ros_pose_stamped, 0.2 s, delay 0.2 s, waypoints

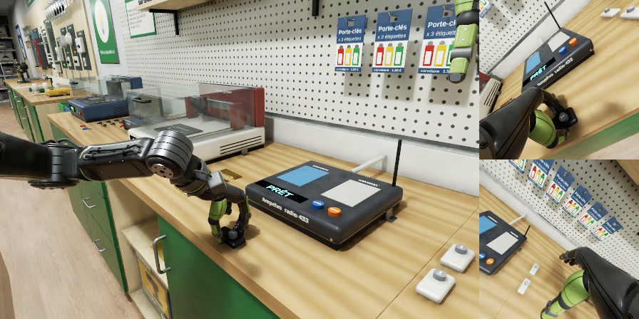R 575 -133 1224, 0 0 -100, 100 0 0, 96, tips 15 -12 123, 21 106 124, 4 106 125, -13 107 122, -28 104 102. L 445 193 901, 0 0 -100, -100 -4 0, 31, tips 15 -23 124, 24 -69 125, 7 -69 125, -10 -41 57, -21 -40 52. Camera 134 -243 1255, 58 74 -34, 77 -63 -4
right_pose: {position: {x: 0.5754, y: -0.1325, z: 1.2236}, orientation: {x: -0.707, y: -0.707, z: 0.001, w: 0.000}}
right_gripper: {position: 0.0960}
right_thumb: {thumb_x: 0.0149, thumb_y: -0.0120, thumb_z: 0.1231}
right_index: {index_x: 0.0211, index_y: 0.1056, index_z: 0.1242}
right_middle: {middle_x: 0.0039, middle_y: 0.1063, middle_z: 0.1253}
right_ring: {ring_x: -0.0126, ring_y: 0.1067, ring_z: 0.1216}
right_little: {little_x: -0.0281, little_y: 0.1043, little_z: 0.1022}
left_pose: {position: {x: 0.4453, y: 0.1934, z: 0.9008}, orientation: {x: 0.721, y: -0.693, z: 0.001, w: 0.001}}
left_gripper: {position: 0.0310}
left_thumb: {thumb_x: 0.0152, thumb_y: -0.0232, thumb_z: 0.1241}
left_index: {index_x: 0.0237, index_y: -0.0691, index_z: 0.1255}
left_middle: {middle_x: 0.0067, middle_y: -0.0693, middle_z: 0.1250}
left_ring: {ring_x: -0.0097, ring_y: -0.0412, ring_z: 0.0573}
left_little: {little_x: -0.0214, little_y: -0.0399, little_z: 0.0521}

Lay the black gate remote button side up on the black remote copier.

right_pose: {position: {x: 0.5752, y: -0.1323, z: 1.2237}, orientation: {x: -0.707, y: -0.707, z: 0.000, w: 0.000}}
left_pose: {position: {x: 0.4471, y: 0.1933, z: 0.9220}, orientation: {x: 0.721, y: -0.693, z: -0.002, w: 0.000}}
left_gripper: {position: 0.0165}
left_thumb: {thumb_x: 0.0169, thumb_y: -0.0397, thumb_z: 0.1196}
left_index: {index_x: 0.0227, index_y: -0.0603, index_z: 0.1235}
left_middle: {middle_x: 0.0063, middle_y: -0.0606, middle_z: 0.1222}
left_ring: {ring_x: -0.0098, ring_y: -0.0414, ring_z: 0.0568}
left_little: {little_x: -0.0211, little_y: -0.0402, little_z: 0.0516}
